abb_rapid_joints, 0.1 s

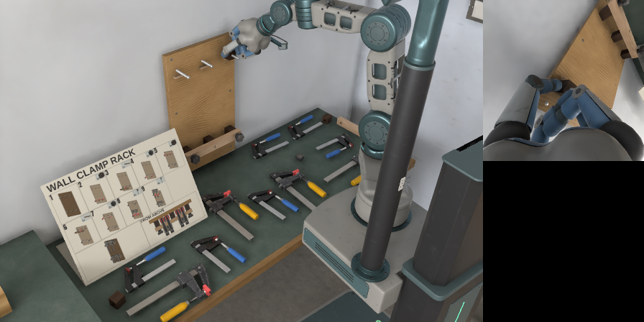R joints 41 -59 3 99 0 30 -83, 688 50 426, 70 22 -68, -23 97 9, 25, tips 0 -17 157, -23 0 96, 0 27 160, 16 0 124. Torso joints 557. Base. Camera -533 855 1119, 65 -45 -61, -57 -82 0
MoveAbsJ [41.4,-59.1,2.9,99.3,0.0,30.3,-83.4], vmax, fine, tool0;
g_MoveTo 24.9;
Set_thumb [0.0,-16.8,157.4];
Set_index [-23.0,0.0,95.6];
Set_middle [0.0,27.1,160.5];
Set_ring [15.8,0.0,124.4];
Set_torso [556.6];
Set_base [0.0,0.0,0.0];

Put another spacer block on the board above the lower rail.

MoveAbsJ [41.4,-59.0,3.0,99.3,0.0,30.3,-83.3], vmax, fine, tool0;
g_MoveTo 27.1;
Set_thumb [0.0,-20.8,156.4];
Set_index [-23.2,0.0,98.4];
Set_middle [0.0,30.1,160.5];
Set_ring [19.8,0.0,118.4];
